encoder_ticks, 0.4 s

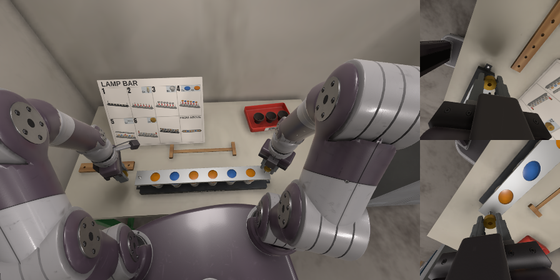R joints 24 -9 32 133 0 24 -158, 257 -275 135, 1 0 -100, 72 70 0, 27. L joints 11 1 33 119 0 28 88, 329 242 127, -1 0 -100, 99 16 -1, 27. Torso joints 729. Base. Camera 11 -13 743, 55 -10 -83, -19 -98 0
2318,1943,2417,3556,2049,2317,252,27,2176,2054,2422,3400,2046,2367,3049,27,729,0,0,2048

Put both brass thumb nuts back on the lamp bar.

2318,1943,2417,3556,2050,2317,251,1,2087,2023,2411,3426,2048,2385,3647,0,729,0,0,2048
